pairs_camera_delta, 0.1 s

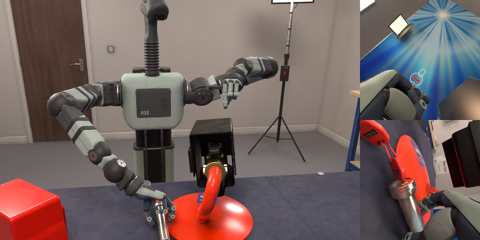R -57 301 870, 24 97 -10, 97 -23 10, 40, tips 12 13 104, 20 66 105, 5 66 105, -9 33 55. L 135 -42 848, -16 88 -44, 16 47 87, 0, tips 17 -37 68, 14 -40 105, 5 -37 62, -9 -34 56. Camera 565, 0 -95 -30

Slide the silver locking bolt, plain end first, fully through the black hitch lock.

R: position x=+0 y=+2 z=+0 rotation rx=+0.0 ry=+0.0 rz=+0.1 grip=+1 thumb thumb_x=+0 thumb_y=+0 thumb_z=+0 index index_x=+1 index_y=+0 index_z=+0 middle middle_x=+0 middle_y=+0 middle_z=+0 ring ring_x=+0 ring_y=+0 ring_z=+0 | L: position x=+0 y=+0 z=+0 thumb thumb_x=+1 thumb_y=+0 thumb_z=+0 index index_x=+0 index_y=+0 index_z=+0 middle middle_x=+0 middle_y=+0 middle_z=+0 ring ring_x=+0 ring_y=+0 ring_z=+0
